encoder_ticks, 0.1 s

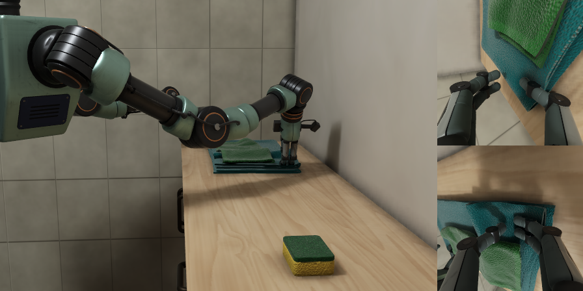R joints 53 15 54 -149 91 -50, 722 -297 34, 33 33 -88, -63 -62 -47, 12, tips 0 -15 145, 12 14 147, -12 14 147. L joints 60 -8 32 -158 44 147, 841 56 43, 70 -40 -59, -51 29 -81, 31, tips 0 25 146, 12 -24 147, -12 -24 147. Torso joints 682. Camera -520 -1102 348, 75 64 -19, 65 -76 0
2657,2217,2663,357,3080,1477,12,0,-15,145,12,14,147,-12,14,147,2732,1952,2411,251,2543,3719,31,0,25,146,12,-24,147,-12,-24,147,682

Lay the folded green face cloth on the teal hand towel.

2658,2216,2657,355,3077,1475,15,0,-15,145,12,17,148,-12,18,148,2735,1952,2402,230,2528,3742,37,0,30,147,12,-24,147,-12,-24,147,682
